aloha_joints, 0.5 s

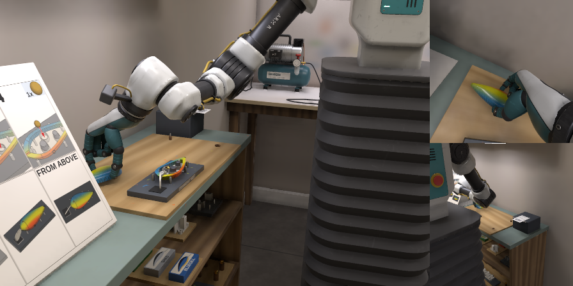R joints 8 37 84 -1 -94 102, 389 -583 35, 10 -3 -99, -28 -96 0, 26, tips 15 18 124, 15 75 125, 7 44 69, -10 40 61, -21 39 55. Torso joints 422. Base. Camera 1162 -167 352, -93 -22 -28, -24 97 3
[0.136, 0.650, 1.457, -0.010, -1.639, 1.783, 0.27, 0.015, 0.018, 0.124, 0.015, 0.075, 0.125, 0.007, 0.044, 0.069, -0.010, 0.040, 0.061, -0.021, 0.039, 0.055, 0.422, 0.000, 0.000, 0.000]

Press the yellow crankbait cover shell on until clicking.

[-0.037, 0.937, 1.700, 0.426, -1.520, 1.639, 0.12, 0.016, 0.030, 0.122, 0.017, 0.063, 0.123, 0.007, 0.044, 0.064, -0.010, 0.041, 0.057, -0.021, 0.041, 0.052, 0.422, 0.000, 0.000, 0.000]
